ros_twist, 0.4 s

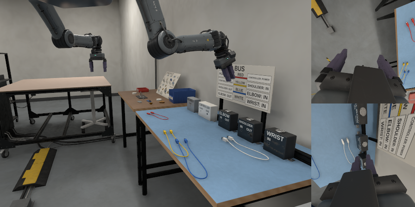R 343 -652 1144, 18 -38 -91, 55 -73 41, 20. L 611 239 1164, 0 0 -100, 0 -100 0, 94. Base. Camera -800 -500 1263, 95 21 -23, 21 -98 -1

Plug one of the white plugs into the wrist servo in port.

right_twist: {linear: {x: 0.000, y: 0.000, z: -0.023}, angular: {x: 0.00, y: 0.00, z: 0.00}}
right_gripper: {position: 0.020}
left_twist: {linear: {x: 0.000, y: 0.000, z: -0.023}, angular: {x: 0.00, y: 0.00, z: 0.00}}
left_gripper: {position: 0.094}
cmd_vel: {linear: {x: 0.000, y: 0.000}, angular: {z: 0.000}}
